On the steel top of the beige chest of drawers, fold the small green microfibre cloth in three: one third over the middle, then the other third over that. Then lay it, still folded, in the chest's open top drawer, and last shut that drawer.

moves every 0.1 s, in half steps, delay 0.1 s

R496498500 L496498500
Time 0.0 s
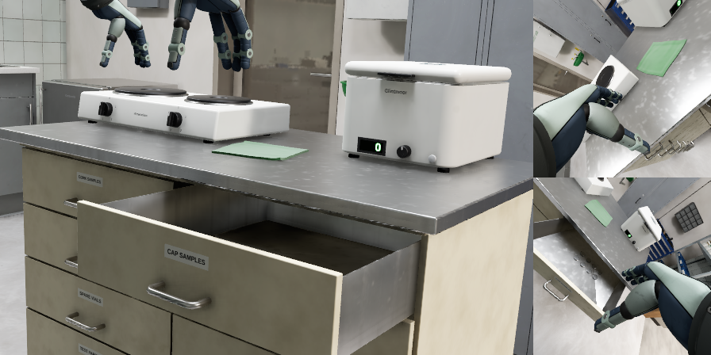C511 R481507459500600501561500579080t513490603i518589604m503590605r489590602e412441459 L435512572500600500439500421080t513510603i518411604m503411605r489410602e353458542

R497500506 L492498499
R498502518 L487498495
R498508540500498500500 L477498493
R499512563500496500500 L463498492
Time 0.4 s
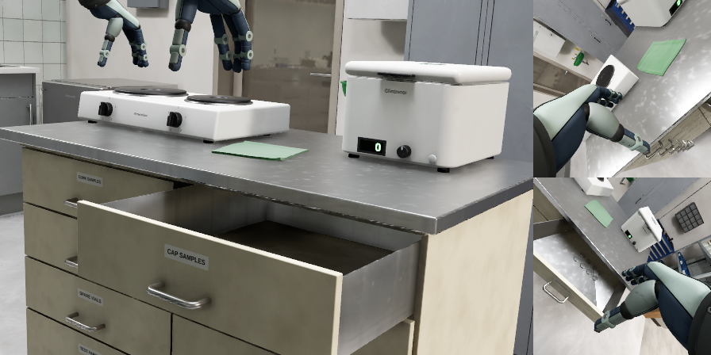C511 R481508462500600501561500580080t513490603i518589604m503590605r489590602e412441461 L433511571500600500439500421080t513510603i518411604m503411605r489410602e352458542

R502516586500496500500t500502500i500499500r500498500 L453498491
R502520604498494498500t500507502i500496501m500498500 L444498486
R503524612498494498500t500501500i500499500 L442498484
R503526614500494500500t500501501i500499501m500496500r500498500 L442496484
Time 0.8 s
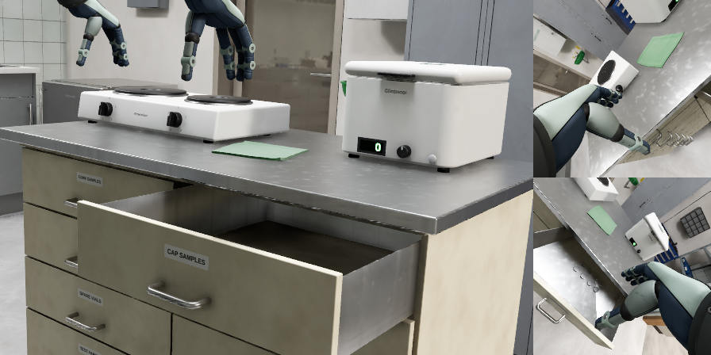C511 R482512481500600499557501582080t513493604i518586605m503589605r490588602e412443471 L423512569500600500439500421080t513510603i518411604m503411605r489410602e343454546

R505526614500494500500i500499500r500498500 L442498484
R505524614500496500500e503532560 L442498482
R503524616500494500500 L444498484
R501526617500494500500i500499500 L450498487
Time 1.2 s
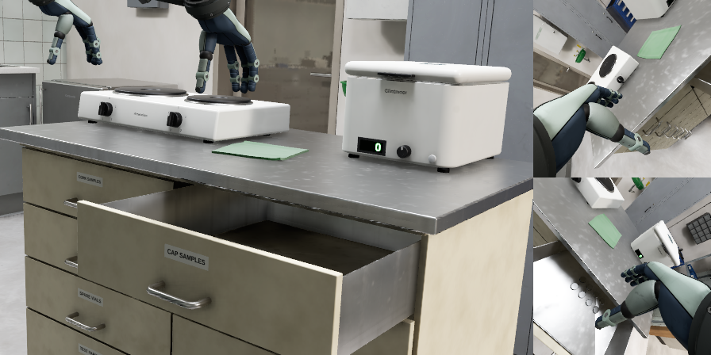C511 R483518506499600498554502584079t513493604i518585605m503586605r490586602e412449483 L412511565500600500439501421080t513510603i518411604m503411605r489410602e332450548

R503524616500494498500t500502501i500498501r500498500 L463498490
R503524616500494498500t500507501i500495501m500498500r500495500 L475498493
R505526614500494500500t500502500i500497500r500499500 L485498496
R505526614500494500500t500503500i500497500m500496500r500497500
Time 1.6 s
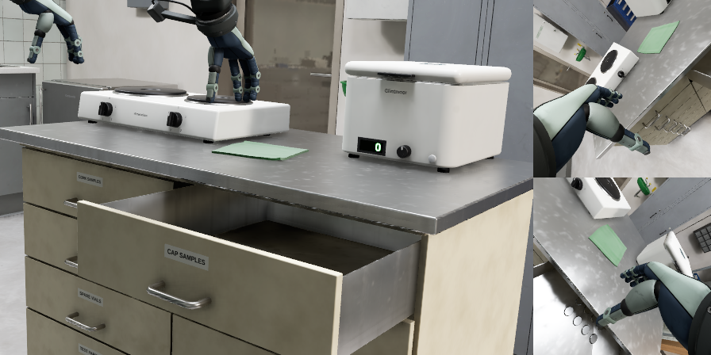C511 R484524531499600497550503586074t513496605i518582606m503585605r490583602e413456493 L405511563500600500439500421080t513510603i518411604m503411605r489410602e325449549

R504526612t500510502i500496501
R504528608502496500500t501526502i500487502m500493500
R507532598502496500500t502539497i499479500m500489500
R512536585500496498500t500490498i500504499m500501500
